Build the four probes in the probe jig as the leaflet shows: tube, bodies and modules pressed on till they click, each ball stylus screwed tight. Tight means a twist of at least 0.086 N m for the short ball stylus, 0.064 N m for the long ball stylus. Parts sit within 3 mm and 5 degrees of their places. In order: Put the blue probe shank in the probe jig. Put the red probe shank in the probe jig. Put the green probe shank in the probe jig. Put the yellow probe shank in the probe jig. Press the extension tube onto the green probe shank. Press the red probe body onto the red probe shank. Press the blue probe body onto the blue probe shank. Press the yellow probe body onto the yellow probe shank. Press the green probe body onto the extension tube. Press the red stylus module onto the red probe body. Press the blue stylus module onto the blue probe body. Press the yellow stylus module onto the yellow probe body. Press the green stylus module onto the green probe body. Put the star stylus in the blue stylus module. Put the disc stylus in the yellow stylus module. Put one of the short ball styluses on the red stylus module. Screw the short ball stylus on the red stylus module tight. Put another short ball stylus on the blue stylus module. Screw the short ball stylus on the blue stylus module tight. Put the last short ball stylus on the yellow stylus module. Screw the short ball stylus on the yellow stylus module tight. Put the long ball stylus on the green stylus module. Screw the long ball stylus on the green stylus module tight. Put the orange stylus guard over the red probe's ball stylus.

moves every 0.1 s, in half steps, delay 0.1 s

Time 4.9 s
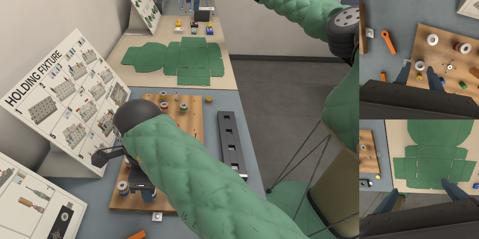C542 R515559496501600500478500597110e609556562 L485614317500600500503500600042e573554225

hold
L504498499
hold
L502504499
L500512500
L501522502
L501526502
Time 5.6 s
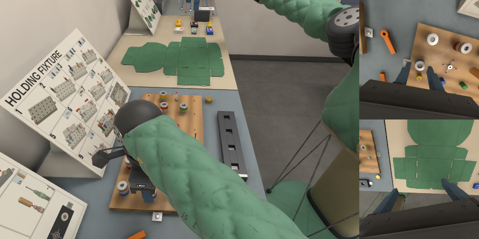C542 R515559496501600500478500597110e609556562 L485615317500600500503500600042e573555225

L502520499
L501512498
hold
L504500499
hold
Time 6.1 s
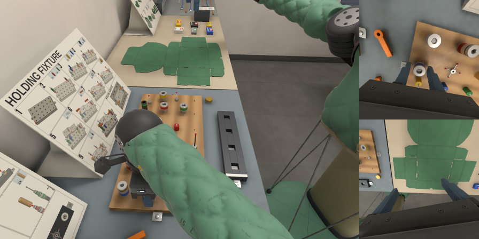C542 R515559496501600500478500597110e609556562 L485620317500600500503500600042e572558225

hold
L502496499500500500460
hold
hold
hold
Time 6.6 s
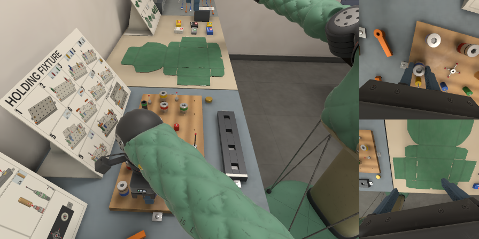C542 R515559496501600500478500597110e609556562 L485620318500600500503500600029e572558225

L501496498
L501486498
L507474502
L522458518
L540450536
L556452554
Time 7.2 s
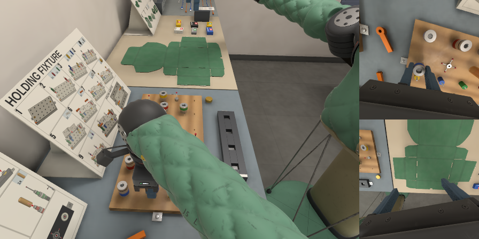C542 R515559496501600500478500597110e609556562 L488614320500600500503500600029e572556225

L570460566e485482519
L576470571e485484519
L579474574e480488525
L579480574e476494530
L580480576e474490533
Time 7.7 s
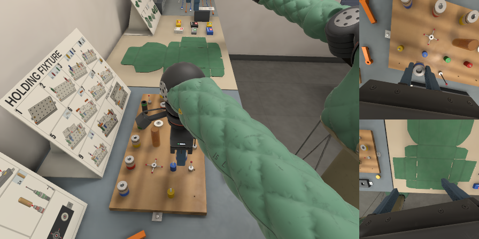C542 R515559496501600500478500597110e609556562 L506606338499600500503500600029e570551228

L579488574e472496538
L580492576e469496543
L580496576
L579502574
L579510574
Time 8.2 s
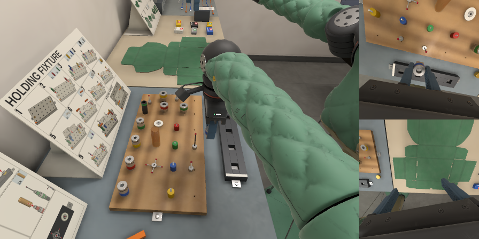C542 R515559496501600500478500597110e609556562 L526604358499600500503500600029e564548236

L576516571
L567526563e466514554
L555534550e472516546
L537536533
L522534518
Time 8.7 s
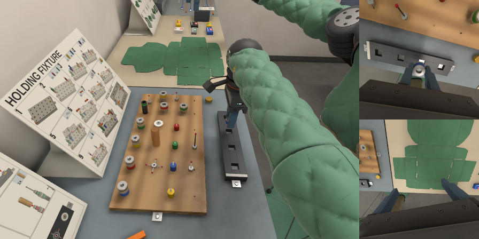C542 R515559496501600500478500597110e608557561 L543612375500600500503500600029e556550249

L509522503
L506510500
hold
L502498499
hold
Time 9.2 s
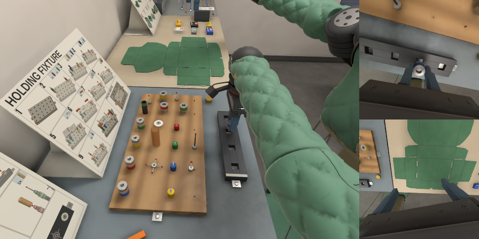C542 R515559496501600500478500597110e608557561 L545616376500600500503500600029e555553251

hold
L499500498
L498504499
L498508499
L500508500
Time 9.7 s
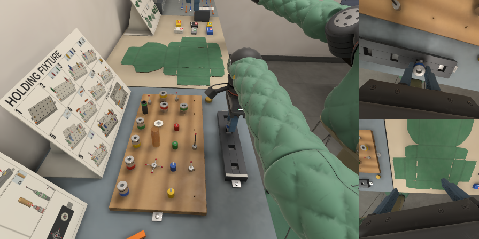C542 R515559496501600500478500597110e608557561 L544617376500600500503500600029e555554251

L502510499
L504512499
L504518499
L502514499
L502506499
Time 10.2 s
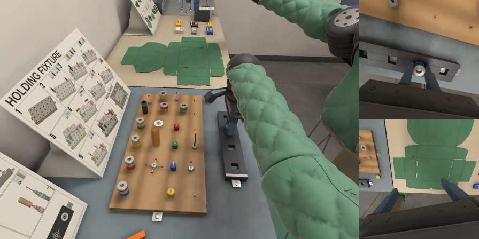C542 R515559496501600500478500597110e608557561 L544621376500600500503500600029e554556251

L504500499
hold
hold
L504500499500502500512
hold
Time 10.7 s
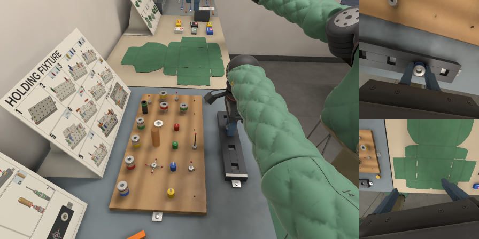C542 R515559496501600500478500597110e608557561 L544622376500600500503500600029e554557251

L502500499
hold
L502492499
L504482499
L500468500
L490458503
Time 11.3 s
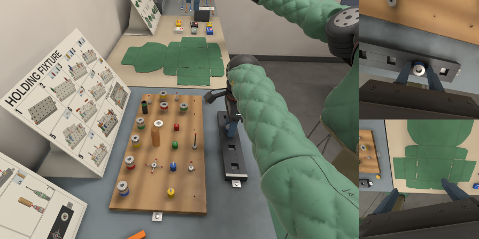C542 R515559496501600500478500597110e608557561 L544621376500600500504500600041e554556251

L472456513
L447460526500498500500
L426470537e477484549
L413476543
L409480544
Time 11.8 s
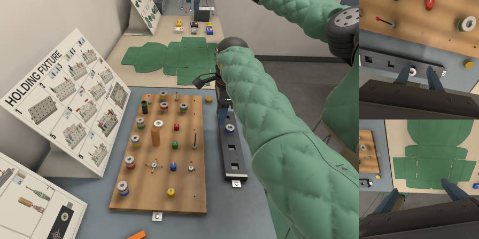C542 R515559496501600500478500597110e608557561 L533611382500600500503500600041e552551257

L409486544
L409490544502498501500
L407492545
L411498544e477506574
L415504543e478504578
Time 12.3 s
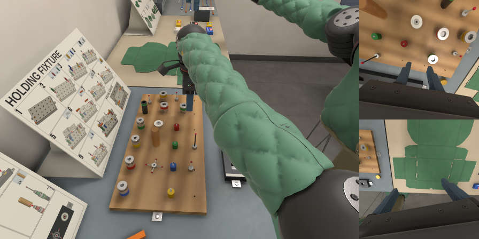C542 R515559496501600500478500597110e608557561 L508608394501600500502500600041e546551273

L424508538
L442514528501498502500
L462516518
L480516508
L492510502
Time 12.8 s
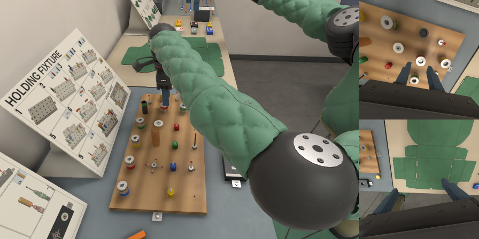C542 R515559496501600500478500597110e608556561 L490612403501600500502500600041e542553287

hold
hold
hold
L502504499
L501512498
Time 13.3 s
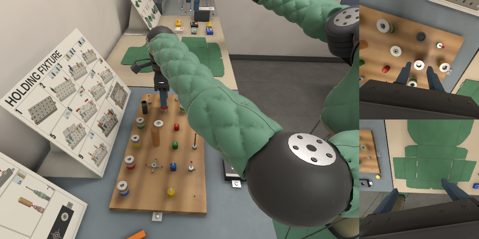C542 R515559496501600500478500597110e609556561 L489613404500600500502500600041e542554288

L501520498
L499524498
L501520498
L501512498
L502502499
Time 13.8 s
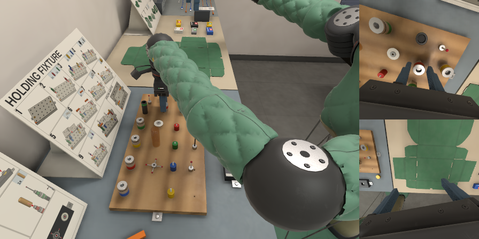C542 R515559496501600500478500597110e609556561 L489619404500600500502500600041e542557288

hold
hold
hold
L503496497500500500460
hold
hold
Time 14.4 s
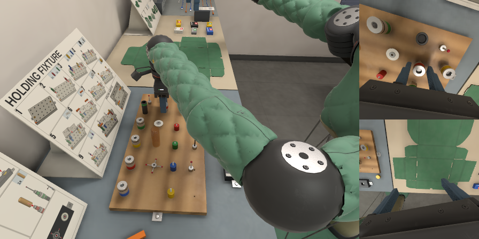C542 R515559496501600500478500597110e609556561 L489620403500600500502500600040e542558288

hold
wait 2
L502490499
L504478499
L514466485500498500500e500484500
L533458463500492500500
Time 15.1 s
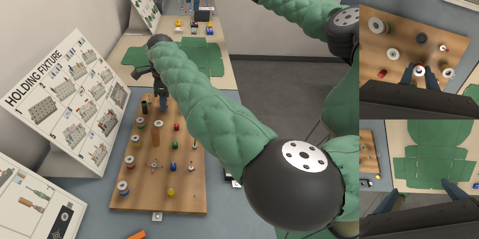C542 R515559496501600500478500597110e609556561 L489618404500600500502500600029e542557288

L552458438500482500500
L566466421500476500500
L574478415500472500500e526490419
L576486414499470498500e529492418
L578490412499468498500e534494414
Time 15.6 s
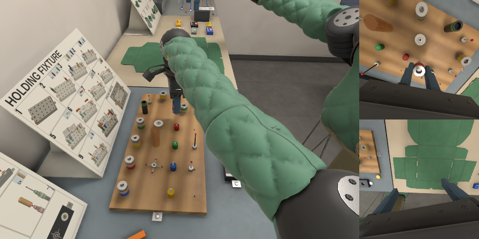C542 R515558496500600500478500597110e608557561 L502610388499600500485500599029e547551269

L576494412499468498500
L578496412499468498500
L578500412499468498500
L578504412499470498500
L576508412499470498500e553506419
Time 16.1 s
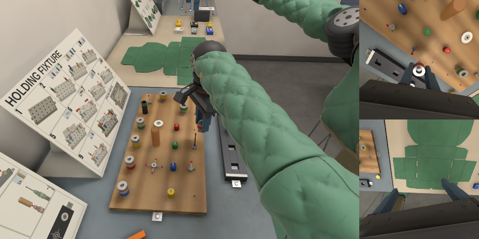C542 R515559496501600500478500597110e609556562 L522609365499600500458500591029e559550244

L573510417500472500500e554504425
L568514423500476500500e555510427
Re484514496 L554518438499482498500e544516447
L540520454499488498500e532516461
L527520471e518518478
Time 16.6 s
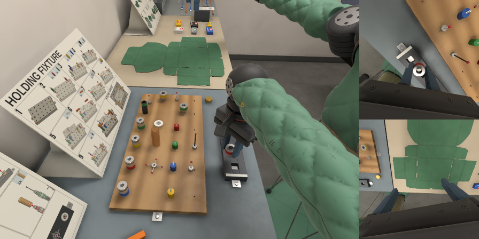C542 R515558496501600500478500597110e609555562 L539613345500600500439500579029e574551224

Re484512496 L512512486e508510491
hold
L504500499
hold
hold
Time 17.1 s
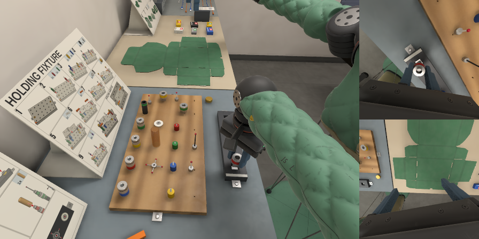C542 R515559496501600500478500597110e609556562 L542616341500600500437500578029e577553220

hold
hold
L502500499
L502504499
L502508499
L502508499
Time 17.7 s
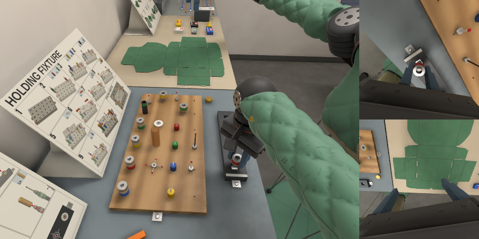C542 R515559496501600500478500597110e609556562 L542617341500600500437500578029e577553220

L504510499
L504512499
L502516499
L502514499
hold
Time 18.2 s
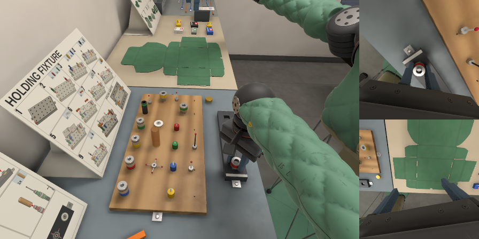C542 R515559496501600500478500597110e609556562 L542621341500600500437500577029e576556220

hold
L504500499500498500512
hold
hold
hold
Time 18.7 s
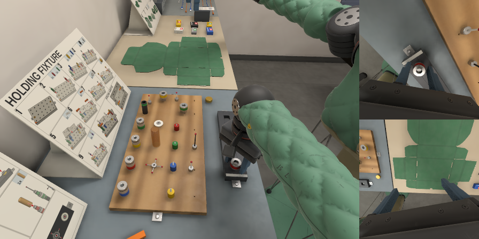C542 R515559496501600500478500597110e609556562 L542622341500600500436500577041e576556220

L501496498
L501486498
L500472500
L497460509500504500500
L489454524500506500500
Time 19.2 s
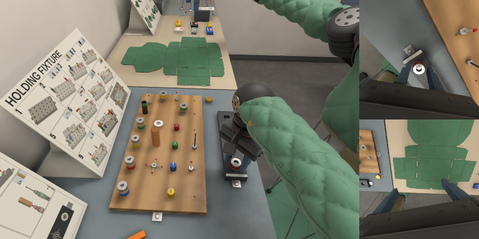C542 R515559496501600500478500597110e609556562 L542619341500600500436500577041e576555220

L472458552500516500500e455478551
L458466575500526500500e439484573
L450474590500532500500e431490590
L446480596501536502500e432496598
L444486599502538501500e436502599
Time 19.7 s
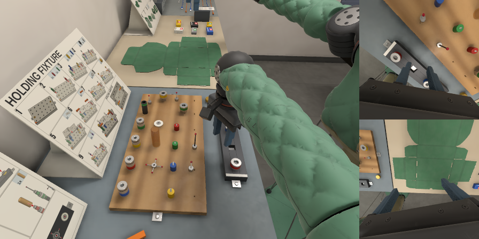C542 R515559496501600500478500597110e609556562 L532610359501600499454501589041e565550235

L444488599502538501500e440506604
L446492596501536502500e445504607
L446496598501536502500e449510607
L447498594501536502500e456512603
L448504591501534502500e461514604
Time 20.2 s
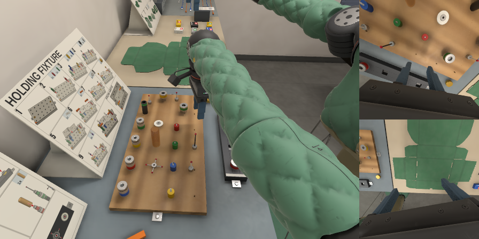C542 R515559496501600500478500597110e609556561 L517609386501600500486500599041e550549261

L454510577501526502500e469516591
L466514559502516501500e478516572
L481516535502508501500e485520548
L493516517
hold
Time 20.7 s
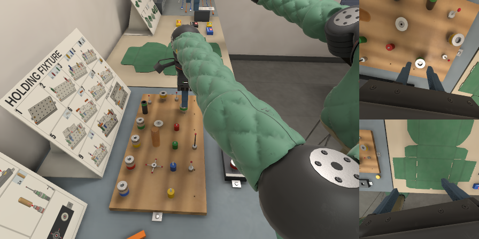C542 R515559496501600500478500597110e608557561 L507612402500600500503500600041e544552280

hold
L501496498
hold
L502498499
L501504498
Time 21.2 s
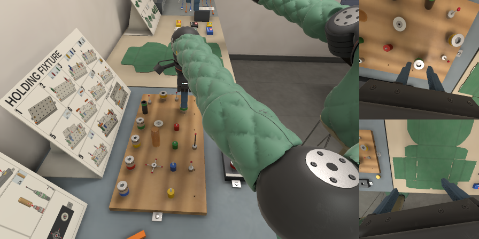C542 R515559496501600500478500597110e609556562 L507613402500600500503500600041e543553281

L499512498
L499520496
L499524498
L501520498
L502510499
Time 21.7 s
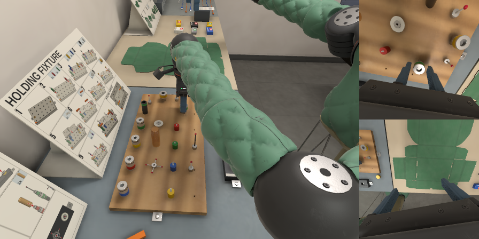C542 R515559496501600500478500597110e609556561 L506618402500600500503500600041e543555281

L502502499
hold
hold
L501498498500500500460
hold
hold
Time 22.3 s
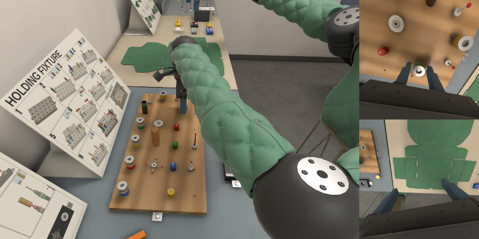C542 R515559496501600500478500597110e609556561 L506620402500600500503500600033e543557281

L504496499
L504494499
L504484499
L506472494
L522464475500496500500
L540462452500490500500e512480459
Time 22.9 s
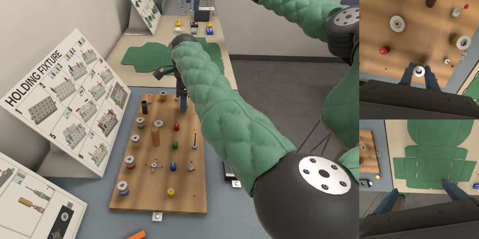C542 R515559496501600500478500597110e609556561 L507617402500600500503500600028e543556280

L559468432500484500500e519482440
L571474418500478500500e527490423
L574484413499476498500e531496422
L576490412499474498500e534498421
L576496412499474498500e539502417
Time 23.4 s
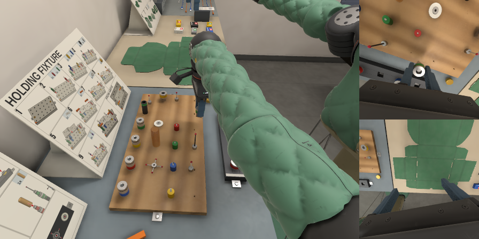C542 R515558496500600500478500597110e609556562 L521611384499600501488499599028e550550261

L576500412499476498500e543504416
L571508418499478498500e541510429
L561512431499482498500e537510436
L547518448500488500500
L533522463500494500500
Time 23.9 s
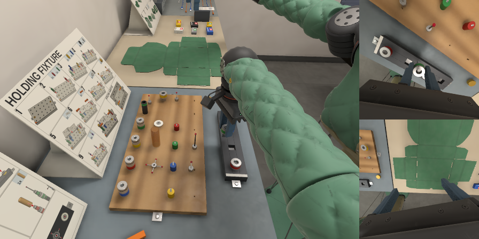C542 R515558496500600500478500597110e609556562 L539612364500600501468499595028e562551239

L517516480
L508508491
hold
hold
hold
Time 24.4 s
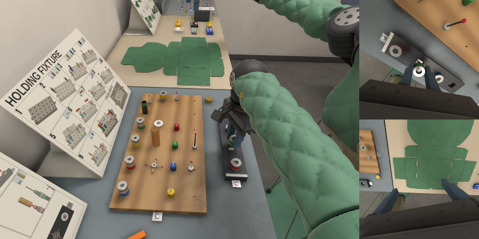C542 R515559496501600500478500597110e609556562 L543616359500600500465500594028e565553234

L502502499500498500500
L502506499
L502508499500498500500
L502508499
L502512499
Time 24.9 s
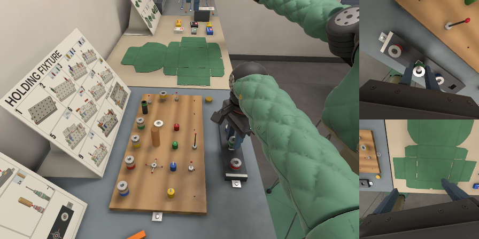C542 R515559496501600500478500597110e609556562 L543618359500600500464500593028e565554235

L502514499
L504514499
L504512499
L502506499
hold
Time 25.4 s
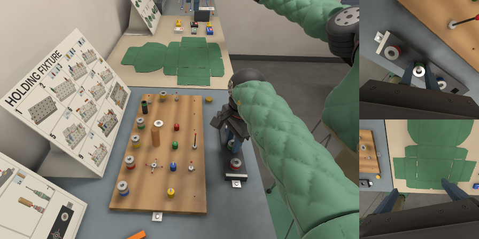C542 R515559496501600500478500597110e609556562 L543622359500600500464500593028e565556235

hold
L502500499500500500513
hold
hold
hold
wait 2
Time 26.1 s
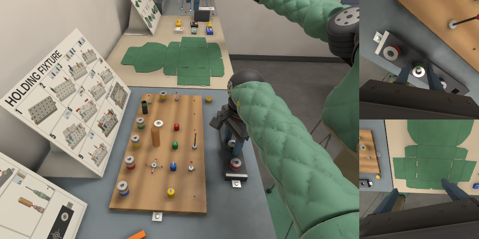C542 R515559496501600500478500597110e609556562 L543622359500600500464500593041e564557235

L503490497
L504482499
L501470502
L494462508
L482460522500504500500
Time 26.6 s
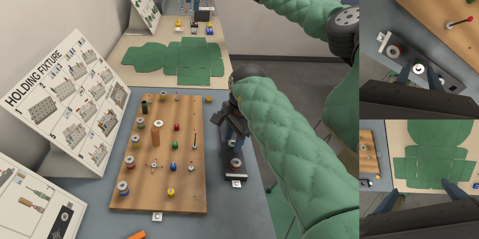C542 R515559496501600500478500597110e609556562 L543618359500600500464500593041e564555235

L463464543500508500500
L445470561500510500500e458484567
L438478571500512500500
L433482575501516502500
L433484577501516502500
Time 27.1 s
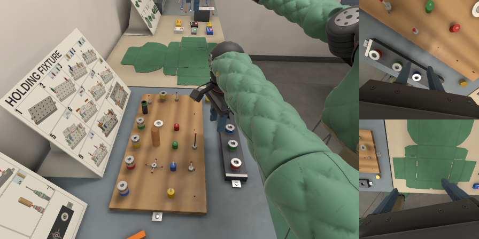C542 R515559496501600500478500597110e609556562 L530611373501600500472500596041e557550248

L432486577501516502500
L433490577501516502500e462500593
L432492577501516502500e465498597
L433494577501516502500
L432496577501516502500
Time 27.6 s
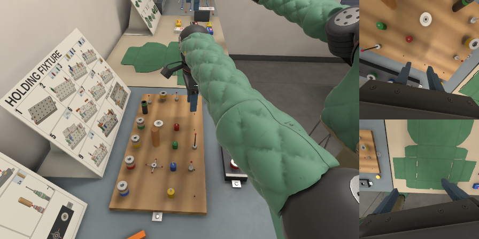C542 R515559496501600500478500597110e609556561 L511609394501600500487501599041e547549270

L430498578501516502500
L433502575501516502500
L437504574502514501500e482516600
L446508563502510501500e488510590
L456512549501508502500e490514583
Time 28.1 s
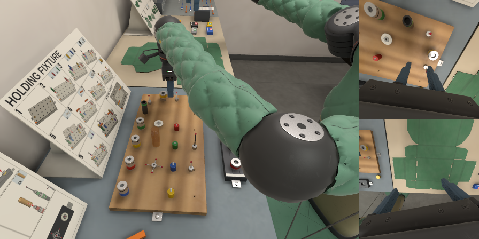C542 R515559496501600500478500597110e608556561 L493610415501600500500500600041e541552294

L470514532
L484514517501502502500
L494510506
hold
hold
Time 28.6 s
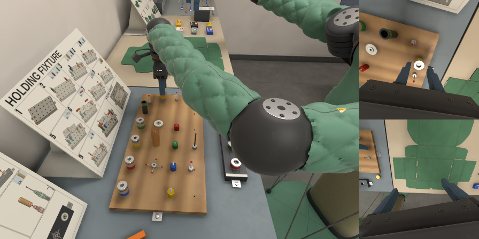C542 R515559496501600500478500597110e608557561 L487614421501600500503500600041e540554305

hold
hold
L502504499
L501510498
L501520498
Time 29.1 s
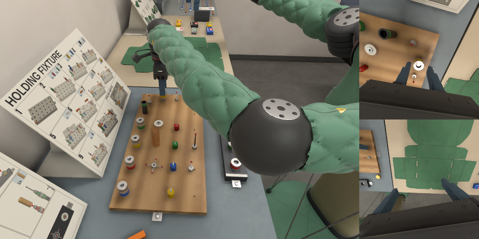C542 R515559496501600500478500597110e608557561 L487614421500600500503500600041e540554305

L501524498
L501520498
L501510498
L502502499
L504498499
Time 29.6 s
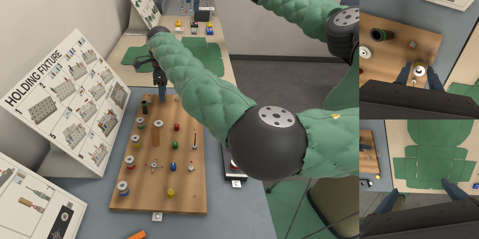C542 R515559496501600500478500597110e608557561 L487620421500600500503500600041e539557305

hold
hold
L501496498501500502460
hold
L502496499500500500500
hold
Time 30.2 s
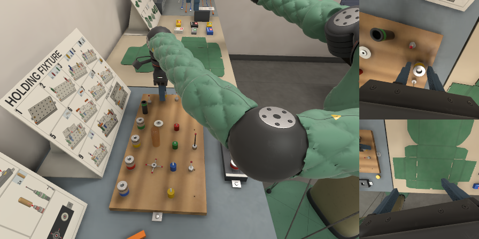C542 R515559496501600500478500597110e608557561 L487620421500600500503500600041e539557305

hold
hold
L504494499
L503484497
L505470496
L516446491e501478502
